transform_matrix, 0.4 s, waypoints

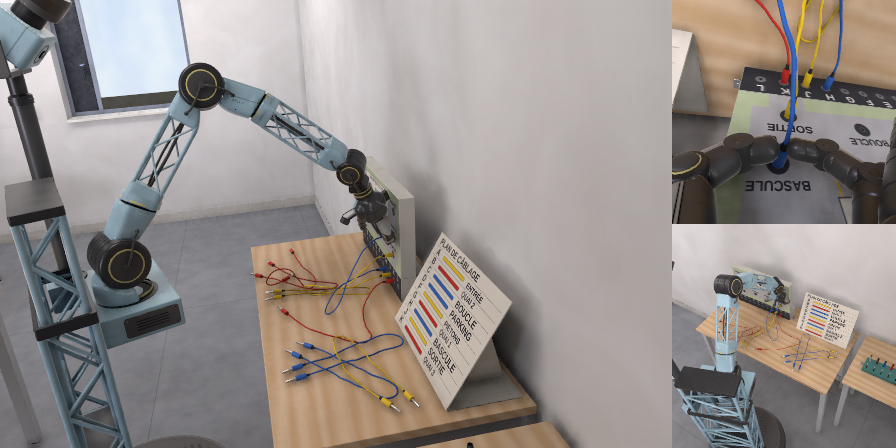R 816 -141 205, 40 2 -92, 18 98 10, 5, tips 0 -16 157, 30 114 166, 0 12 159, -30 110 168. Base. Camera -82 -1439 888, 45 81 -37, 86 -51 -7
matrix: -0.897 0.181 0.402 0.816 0.205 0.978 0.018 -0.141 -0.390 0.099 -0.915 0.205; gripper: 0.005; thumb: 0.000 -0.016 0.157; index: 0.030 0.114 0.166; middle: 0.000 0.012 0.159; ring: -0.030 0.110 0.168
base: 0.000 0.000 0.000

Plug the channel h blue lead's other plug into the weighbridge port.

matrix: -0.899 0.177 0.401 0.819 0.201 0.979 0.019 -0.140 -0.390 0.098 -0.916 0.204; gripper: 0.012; thumb: 0.000 -0.018 0.158; index: 0.030 0.126 0.156; middle: 0.000 0.017 0.161; ring: -0.030 0.125 0.157
